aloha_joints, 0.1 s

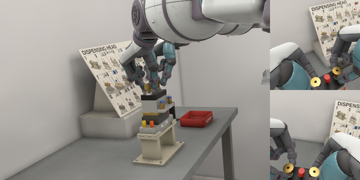R joints 136 13 -86 91 66 -70 92, 798 246 233, 0 41 -91, 100 0 0, 8, tips 21 37 153, 24 78 154, 9 54 82. L joints -10 115 52 104 103 -46 42, 786 319 234, 0 -40 -92, -100 -1 0, 8, tips 22 -38 153, 23 -78 154, 9 -55 83. Torso joints 280. Camera 199 1113 404, 61 -77 -18, -79 -60 -11
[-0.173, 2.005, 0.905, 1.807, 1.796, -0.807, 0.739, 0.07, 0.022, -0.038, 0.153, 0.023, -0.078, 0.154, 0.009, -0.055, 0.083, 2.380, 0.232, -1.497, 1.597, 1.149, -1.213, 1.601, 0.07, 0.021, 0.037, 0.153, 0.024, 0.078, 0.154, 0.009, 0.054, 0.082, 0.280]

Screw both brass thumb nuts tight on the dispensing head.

[-0.302, 2.013, 1.030, 1.681, 2.085, -0.871, 0.268, 0.00, 0.022, -0.044, 0.151, 0.024, -0.070, 0.152, 0.008, -0.055, 0.080, 2.423, 0.169, -1.536, 1.599, 1.079, -1.395, 1.901, 0.00, 0.022, 0.046, 0.151, 0.024, 0.071, 0.152, 0.009, 0.054, 0.079, 0.280]
